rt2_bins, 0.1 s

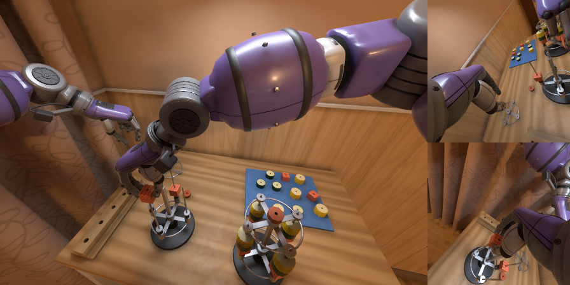R 335 146 251, 0 0 -100, 18 98 0, 23, tips 14 27 124, 23 66 125, 6 66 125, -10 43 56. L 524 261 261, 13 -10 -99, -36 92 -14, 10, tips 15 -29 124, 15 -65 125, 7 -43 74, -10 -40 66. Base. Camera 115 0 534, 82 0 -57, 0 -100 0

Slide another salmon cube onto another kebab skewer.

0 128 128 128 128 128 128 232 128 128 128 128 128 128 128 128 128 128 128 128 128 128 128 128 128 128 229 128 128 128 128 128 128 128 128 128 128 128 128 128 128 128
